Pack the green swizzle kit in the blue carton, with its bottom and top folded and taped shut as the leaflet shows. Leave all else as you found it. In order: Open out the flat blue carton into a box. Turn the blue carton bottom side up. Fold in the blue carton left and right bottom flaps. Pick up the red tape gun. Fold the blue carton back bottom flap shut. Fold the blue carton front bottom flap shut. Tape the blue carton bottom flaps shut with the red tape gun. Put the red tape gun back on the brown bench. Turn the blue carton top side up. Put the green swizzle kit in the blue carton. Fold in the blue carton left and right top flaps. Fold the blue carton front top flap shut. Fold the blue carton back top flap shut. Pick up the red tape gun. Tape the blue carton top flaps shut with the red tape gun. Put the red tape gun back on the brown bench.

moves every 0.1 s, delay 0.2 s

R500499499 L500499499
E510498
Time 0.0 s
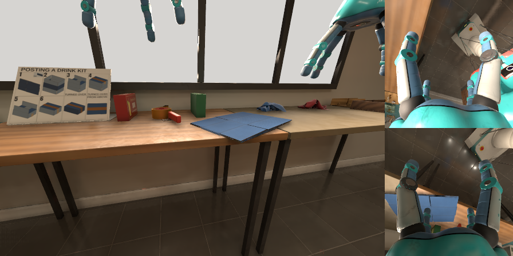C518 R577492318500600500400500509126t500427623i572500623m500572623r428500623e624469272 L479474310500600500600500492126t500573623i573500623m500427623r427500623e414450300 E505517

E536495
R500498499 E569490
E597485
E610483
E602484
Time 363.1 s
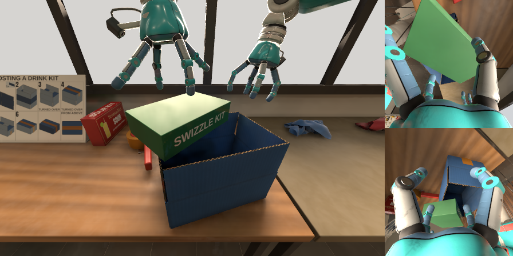C531 R544525346478597487477482405100t500443623i557500623m500556623r443500623e610461305 L492514319509600497436508576099t500560627i604500600m500447628r396500600e439438272 E484530

L498500490502509504500
L498499492502508504500e504492496
L499498495
hold
hold
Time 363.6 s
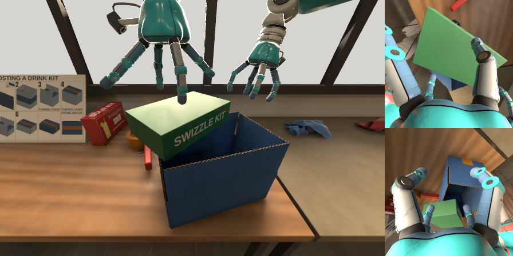C531 R544525346477597487477482405100t500443623i557500623m500556623r443500623e610461305 L491515315500600500449500586098t500560627i604500600m500448628r396500600e440434270 E484530

hold
hold
hold
R501497500
hold
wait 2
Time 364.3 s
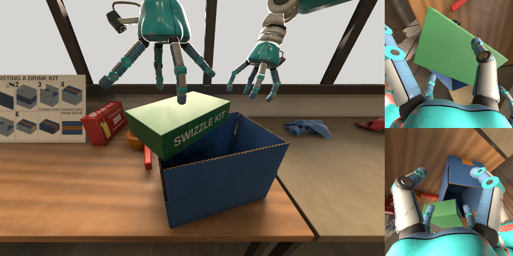C531 R544525346477597487477482405100t500443623i557500623m500556623r443500623e610461305 L490515315500600500449500586098t500560627i604500600m500448628r396500600e441433270 E484530

hold
R501498499 L499498499 B500500497
R503499498 L498498499 B500500494
R506499497500501499500 L497498498500499500500 B500500489
R509498496500502500500 L497498497 B500499486
R509498496500502500500 L496498498500498500500 B500499483
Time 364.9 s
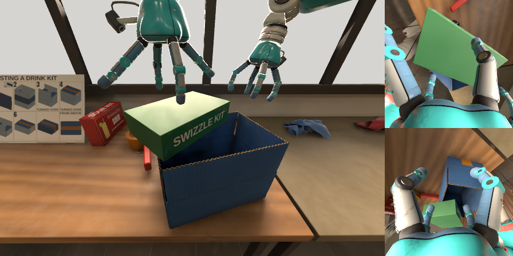C531 R545525346478597487476482405100t500443623i557500623m500556623r443500623e610461305 L490515315500600500449500586098t500560627i604500600m500448628r396500600e440433269 E484530

R508499497 L493499498500498500500 B500498481
R507499498500501500500 L491499498500497500500 B500498480
R506498498 L490499497500497500500 B500497479
R505498498500501500500 L489498496500496500500 B500496478
R504499499 L488498496500496500500 B500495478
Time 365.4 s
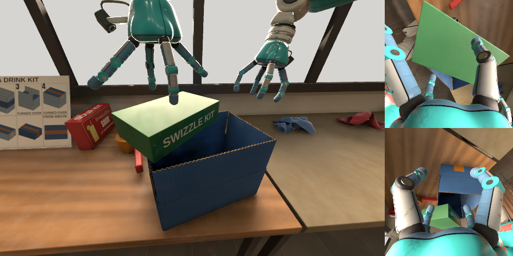C531 R549525345477597488474482405100t500443623i557500623m500556623r443500623e613460304 L486515314500600500445500584098t500560627i604500600m500448628r396500600e437432268 E484530

R503499499 L487499496500496500500 B499494477
R504499499 L486499496500496500500 B499493477
R503498499 L487498495500496500500 B499492477
R502498500 L488498495500496500500 B499491479
L487499495500495500500 B499490481
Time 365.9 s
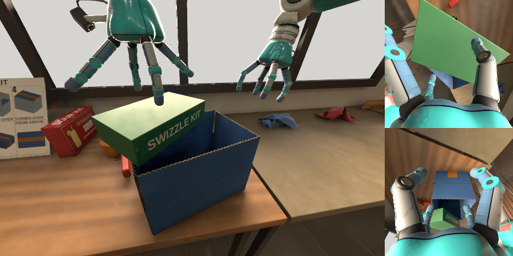C531 R551525345477597488473482405100t500443623i557500623m500556623r443500623e614460303 L479515312501600500439501579098t500560627i604500600m500448628r396500600e432429267 E484530

R500499500 L487499495500495501500 B499489483
R499499501 L489498495500496501500 B499488485
R498498501500499500500 L491498495500497500500 B499488487
R497498501 L492499495500498500500 B499487490
R496498501500499500500 L493499496500498500500 B499486492
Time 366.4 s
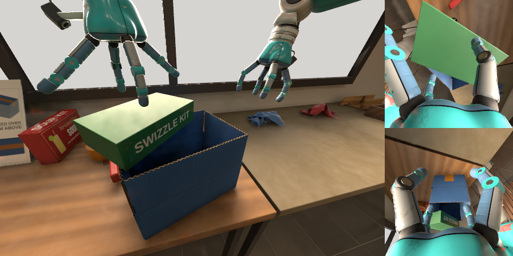C531 R551525346477597487473481405100t500443623i557500623m500556623r443500623e614460303 L473515310500600500433500574098t500560627i604500600m500448628r396500600e427427265 E484530

R496499501501498500500 L495498497500498500500
R495499501 L496498497500498500500
R495498501500499500500 L497499497
R496498501 L497499498500499500500
R498499501
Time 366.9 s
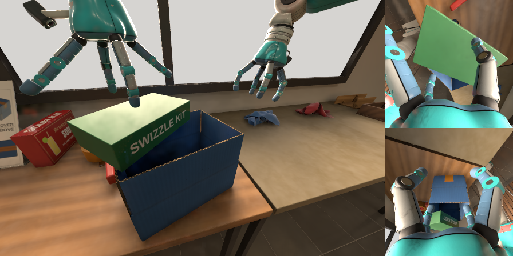C531 R549525347478597487476482405100t500443623i557500623m500556623r443500623e612461304 L470515309500600500430500572098t500560627i604500600m500448628r396500600e425426264 E484530

hold
hold
hold
R500498499
hold
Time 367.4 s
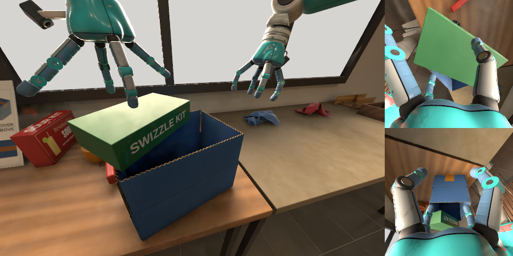C531 R548525347478597487476482405100t500443623i557500623m500556623r443500623e611461305 L469515309500600500430500571098t500560627i604500600m500448628r396500600e424425264 E484530

hold
Lt500501500i501500499m500499500r499500499 B500500500
Lt500504499i499500502m500494499r501500501
Lt500508497i496500505m500486497r504500505
Lt500510496i494500506m500482495r506500506
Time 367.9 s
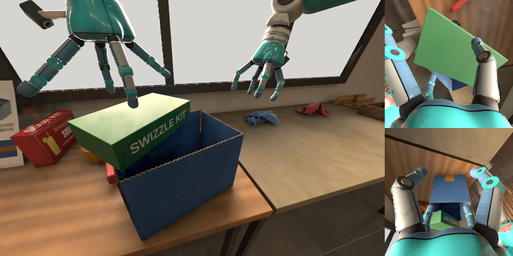C531 R548525347478597487476482405100t500443623i557500623m500556623r443500623e611461304 L469515309500600500430500571099t500561627i604500601m500448628r396500601e424425264 E484530

Lt500509497i494500506m500484496r506500506
Li497500503r503500503
R500499499 Lr501500500
Lr498500498
hold
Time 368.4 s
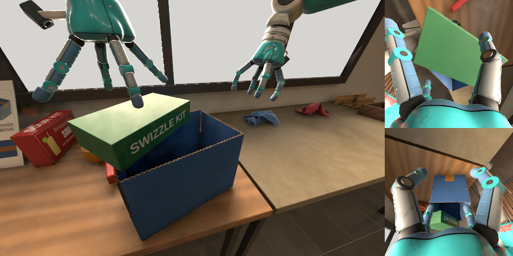C531 R548525347478597487476482405100t500443623i557500623m500556623r443500623e611461304 L469515309500600500430500571126t500573623i595500610m500427624r405500610e424425264 E484530

L501500500500499500500
L502501501500496500500
L503503503500494500500i501500499
L504505504500493500500
L505506505500492500500
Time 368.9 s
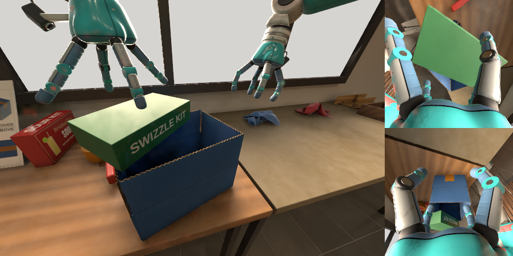C531 R548525347478597487476482405100t500443623i557500623m500556623r443500623e611461304 L470516309500600499427500569126t500573623i596500609m500427624r405500610e425426264 E484530

L505506505501491500500
L504505506501491500500
L505505505500492500500
L505505504500492500500
L504504503500493500500
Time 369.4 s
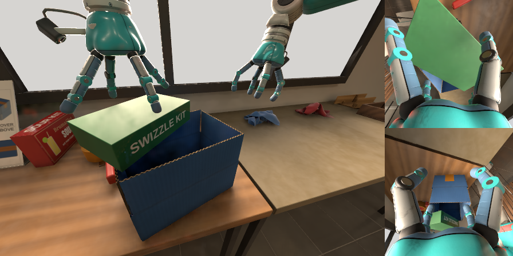C531 R548525347478597487476482405100t500443623i557500623m500556623r443500623e611461304 L472520312500600500418500557126t500573623i595500609m500427624r405500610e429428267 E484530

L502502502500495500500
hold
hold
hold
L501500499
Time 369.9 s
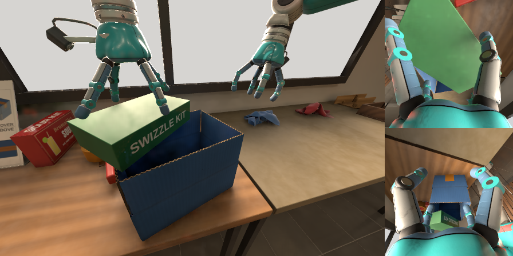C531 R548525347478597487476482405100t500443623i557500623m500556623r443500623e611461304 L473522314500600499413500549126t500573623i595500609m500427624r405500609e431430268 E484530

L501501499501500501500
L501503499
L501503499501500501500
L501503499
L501502499501500500500
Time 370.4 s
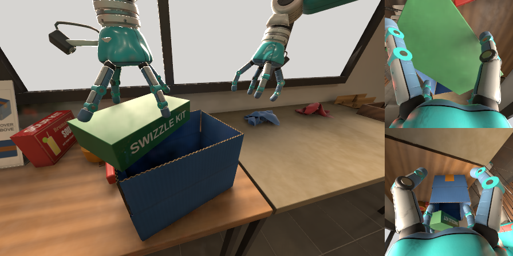C531 R548525347478597487476482405100t500443623i557500623m500556623r443500623e611461304 L473523314499600500413499549126t500573623i595500609m500427624r405500609e432431268 E484530

hold
Lt500499500
hold
hold
L500500499
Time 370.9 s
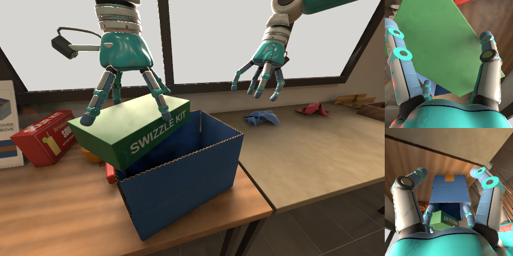C531 R548525347478597487476482405100t500443623i557500623m500556623r443500623e611461304 L474525314499600501413498549126t500574623i595500609m500427624r404500609e433431269 E484530

L500501499
L501502499t500498501
L501502499
hold
Lt500497501
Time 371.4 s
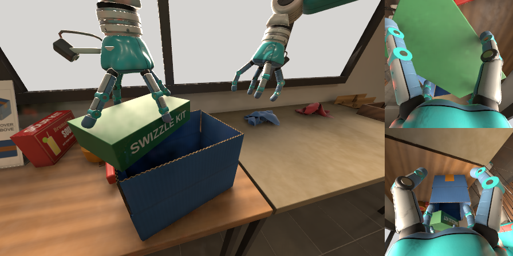C531 R548525347478597487476482405100t500443623i557500623m500556623r443500623e611461304 L474526314499600501413498549126t500574623i595500609m500427624r404500609e433432269 E484530

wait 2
Lt500498501i501500499m500506500r499500499
Lt500499501
Lm500504499
Lt500492503m500506502r499500499
Lt500475506i499500501m500529505r501500501
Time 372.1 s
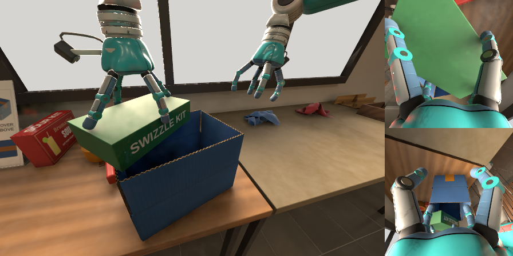C531 R548525347478597487476482405100t500443623i557500623m500556623r443500623e611461304 L474526314499600501413498549126t500575623i595500610m500432624r405500609e433432269 E484530

Lt500461505i497500503m500551500r504500503
Lt500456503i494500505m500559495r506500505
Lt500457502i493500505m500559494r506500504
Li494500504r505500504
Li495500504m500560493r505500504
Li494500504
Li507500494r493500494
Li512500489r492500493
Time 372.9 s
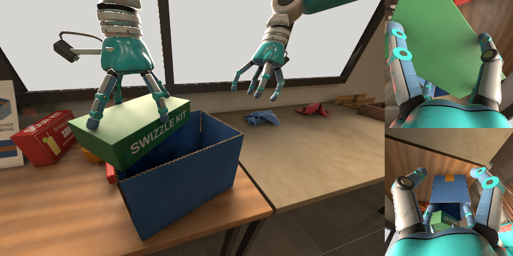C531 R548525347478597487476482405100t500443623i557500623m500556623r443500623e611461304 L474526314499600502413498549124t500571624i590500614m500433624r408500613e433432269 E484530

Li512500488r494500494
Li507500493r495500495
Li499500501r498500498
Li497500503r499500500
Li496500504r501500502
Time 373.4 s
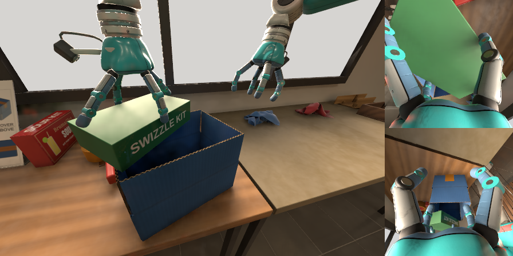C531 R548525347478597487476482405100t500443623i557500623m500556623r443500623e611461304 L474526314499600502413498549124t500571624i601500603m500433624r401500606e433432269 E484530

hold
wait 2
L501496498
L501494499
L501491499
L501489500
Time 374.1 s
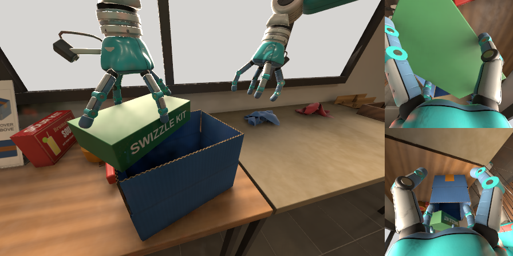C531 R548525347478597487476482405100t500443623i557500623m500556623r443500623e611461304 L474526314499600501413498549124t500570624i598500607m500433624r403500607e433432269 E484530

hold
hold
L500494499
hold
hold
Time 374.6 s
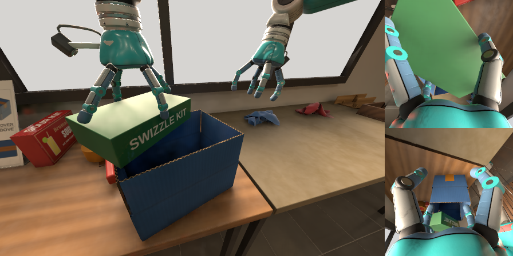C531 R548525347478597487476482405100t500443623i557500623m500556623r443500623e611461304 L474524314499600501413499549124t500570624i598500607m500433624r403500607e433431268 E484530

L501495499
L503494499500502500500
L504493499500503500500
L505494498500505500500
L507494498500506500500
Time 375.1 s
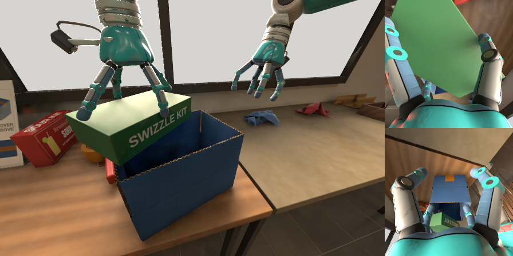C531 R548525347478597487476482405100t500443623i557500623m500556623r443500623e611461304 L474523314499600501413499550124t500570624i598500607m500433624r403500607e433431268 E484530

L509494498500507500500
L511494499500508500500
L512495499500510500500
L513497498500511500500
L513497498500511500500
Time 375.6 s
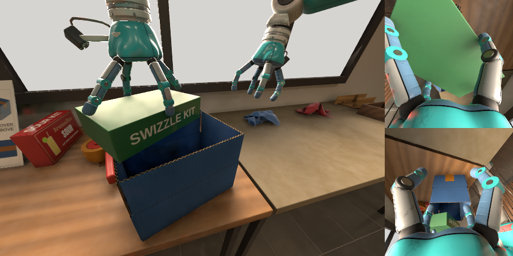C531 R548525347478597487476482405100t500443623i557500623m500556623r443500623e611461304 L478521314499600501420499560124t500570624i598500607m500433624r403500607e435431269 E484530

L513497499500511500500
L513497499500510500500
L513497499500510499500
L513498498500510499500
L511498498500509500500
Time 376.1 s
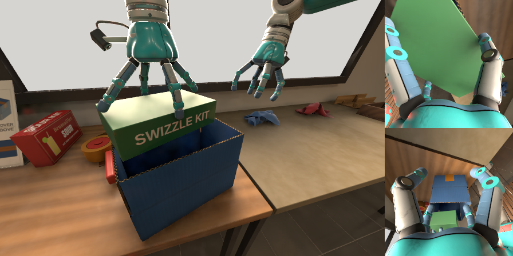C531 R548525347478597487476482405100t500443623i557500623m500556623r443500623e611461304 L485522314499600500434499575124t500570624i598500607m500433624r403500607e438434270 E484530

L510498498500508500500
L508497499500506500500
L507497498500505500500
L505496499500504500500
L503497499
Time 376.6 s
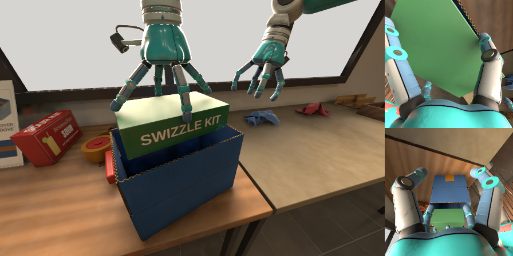C531 R548525347478597487476482405100t500443623i557500623m500556623r443500623e611461304 L491522314500600500447500585124t500570624i598500607m500433624r403500607e441437271 E484530

L501497499501501500500
hold
hold
hold
L502498497
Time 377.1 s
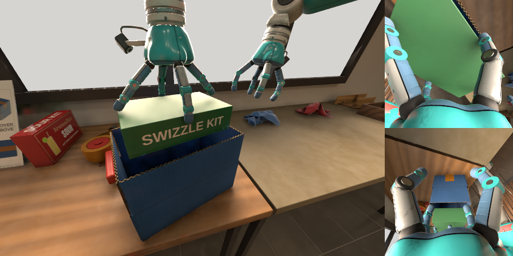C531 R548525347478597487476482405100t500443623i557500623m500556623r443500623e611461304 L492523314500600500450500587124t500570624i598500607m500433624r403500607e442437272 E484530

L502500496
L502503496
L502505497
L502509498
L501511499
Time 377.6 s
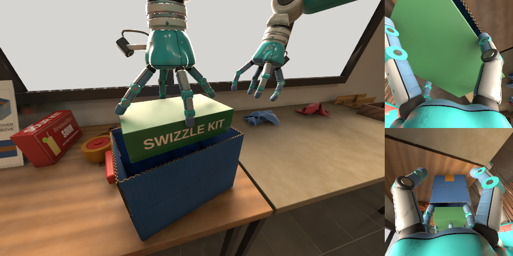C531 R548525347478597487476482405100t500443623i557500623m500556623r443500623e611461304 L492524313500600500450500586124t500570624i598500607m500433624r403500607e442437272 E484530

L500513499
L499514499500500500500
L500516499
L501517498
L500518497
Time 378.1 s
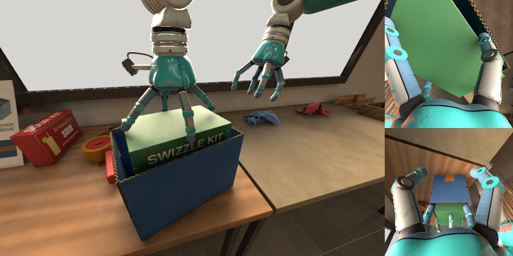C531 R548525347478597487476482405100t500443623i557500623m500556623r443500623e611461304 L493533313500600500450500586124t500570624i598500607m500433624r403500607e444442273 E484530

L500518498
L500518499
L500518499
L500518499
L500518499e498521505
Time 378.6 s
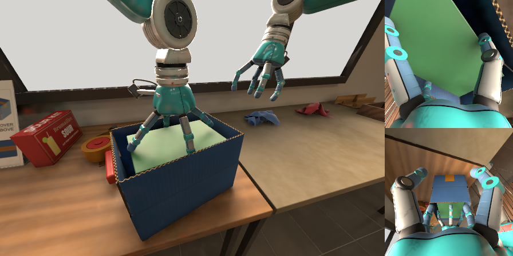C531 R548525347478597487476482405100t500443623i557500623m500556623r443500623e611461304 L493545312500600500450500586124t500570624i598500607m500433624r403500607e445449275 E484530

L501518499
L500518500
L500516499
L501515499
L501513499
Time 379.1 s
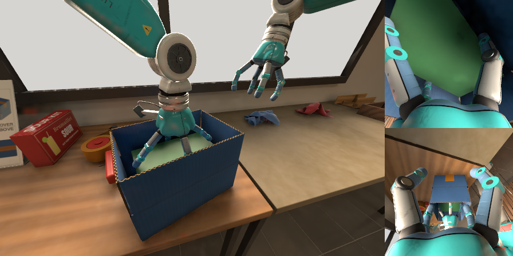C531 R548525347478597487476482405100t500443623i557500623m500556623r443500623e611461304 L492556313500600500450500586124t500570624i598500607m500433624r403500607e446459277 E484530

L499511499
L499508498
L500505498
hold
hold
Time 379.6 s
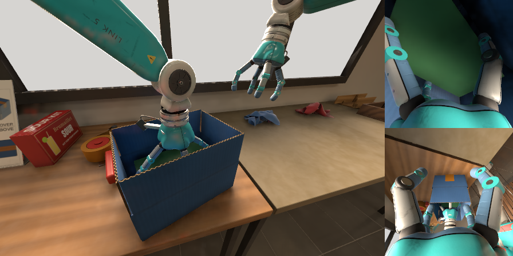C531 R548525347478597487476482405100t500443623i557500623m500556623r443500623e611461304 L492564312500600500450500586124t500570624i598500607m500433624r403500607e447465278 E484530

hold
hold
L500501499
Re500501500 L500505499e498511500
L500507499
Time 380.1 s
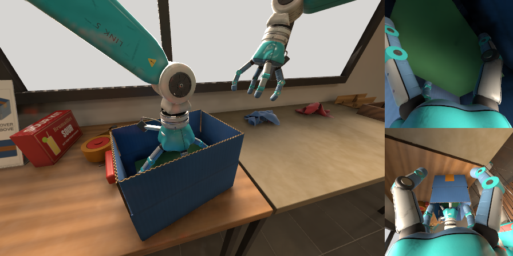C531 R548525347478597487476482405100t500443623i557500623m500556623r443500623e611461304 L492565313500600500450500586124t500570624i598500607m500433624r403500607e447466278 E484530

L500506499
L501505499
L501503499
L501502499
L500501499
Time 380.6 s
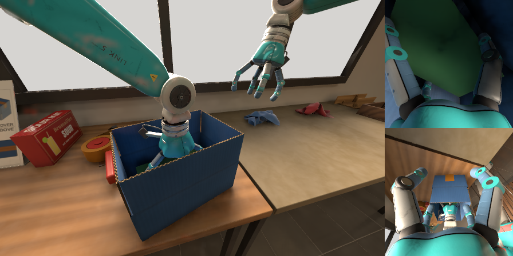C531 R548525347478597487476482405100t500443623i557500623m500556623r443500623e611461304 L492570313500600500450500586124t500570624i598500607m500433624r403500607e447471278 E484530

L500501498
hold
L500501499
hold
hold
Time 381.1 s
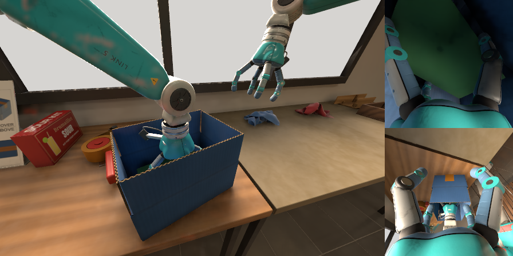C531 R548525347478597487476482405100t500443623i557500623m500556623r443500623e611461305 L492571313500600500450500586124t500570624i598500607m500433624r403500607e447473278 E484530

Lt500469504m500547500
L500500499t500490503m500516503
L500499498t500501500m500499500
L500498498t500502500m500498501
Lm500499501
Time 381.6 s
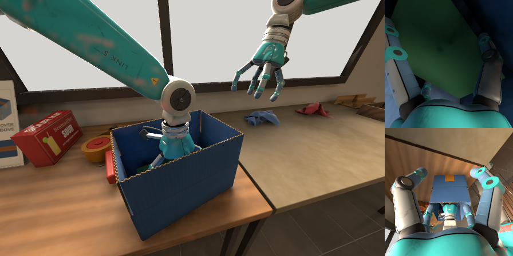C531 R548525347478597487476482405100t500443623i557500623m500556623r443500623e611461305 L492571313500600500450500586125t500570624i598500607m500432624r403500607e447473278 E484530

L500497499
L500493499
L500488499
L501483499
L501479499
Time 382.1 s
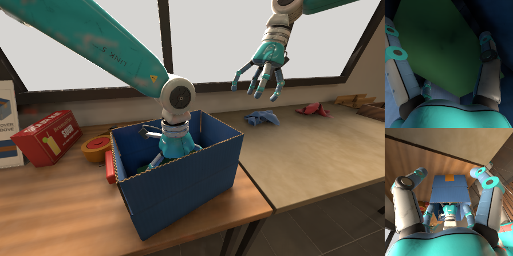C531 R548525347478597487476482405100t500443623i557500623m500556623r443500623e611461304 L492569313500600500450500586126t500573623i598500607m500430624r403500607e447472278 E484530

L500474500m500499499r501500501
L500470501i499500501m500498499
L500467500
L500467499m500498499
L500467498
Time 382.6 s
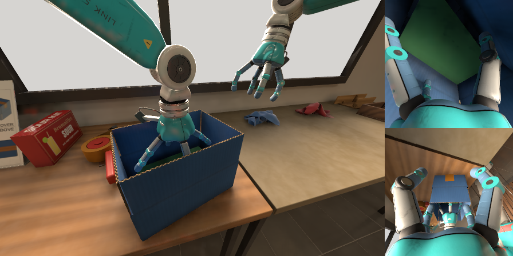C531 R548525347478597487476482405100t500443623i557500623m500556623r443500623e611461304 L492557313500600500450500586126t500573624i597500608m500429624r403500608e445463278 E484530

L500468499
L500470499
L500473499
L500477499
L501481499
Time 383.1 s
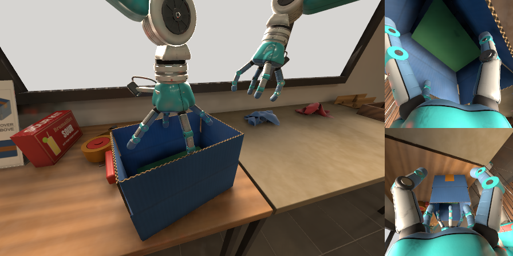C531 R548525347478597487476482405100t500443623i557500623m500556623r443500623e611461304 L492541313500600500450500586126t500573624i597500608m500428623r404500608e442451276 E484530

L500486499
L500490499
hold
L501497499
hold
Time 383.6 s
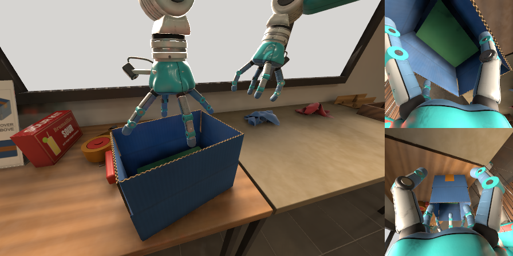C531 R548525347478597487476482405100t500443623i557500623m500556623r443500623e611461304 L492534313500600500450500586126t500573624i597500608m500428623r404500608e441446275 E484530

hold
Lt500496500i496500503m500502500r505500504
Lt500492502i486500510m500511503r516500512
Lt500471506i483500512m500520505r517500512
Lt500468505i483500510m500520504r518500511
Lt500468502i487500507m500520502r512500506
Lt500468497m500520501
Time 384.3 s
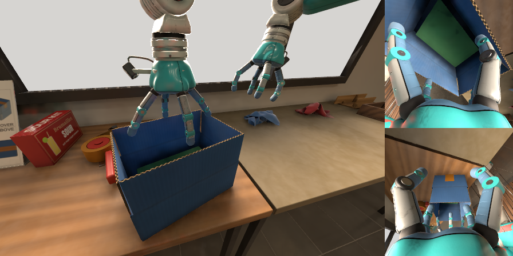C531 R548525347478597487476482405100t500443623i557500623m500556623r443500623e611461304 L492534313500600500450500586119t500566625i589500614m500434625r412500615e441446275 E484530

Lt500472494m500520499
Li498500501m500518499
Lm500516498
Lm500515498
Lm500514497
